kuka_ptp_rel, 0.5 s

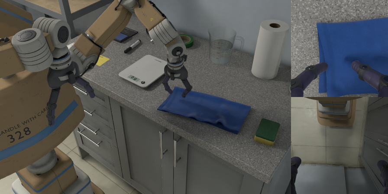R joints 157 -20 -134 55 58 97 -163, 280 54 1167, 0 0 -100, 0 100 0, 126, tips 0 -74 146, 0 74 147. L joints -19 134 16 107 -71 30 -40, 328 493 959, -4 13 -99, 97 23 -1, 39, tips 0 28 146, 0 -28 147. Torso joints 411. Camera 885 -277 1726, -53 56 -64, 75 65 -6

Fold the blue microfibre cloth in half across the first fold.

L: PTP_REL {A1 -3.46, A2 -1.68, A3 -0.24, A4 1.44, A5 2.79, A6 -4.18, A7 2.23}
L: GRIP(39.9)
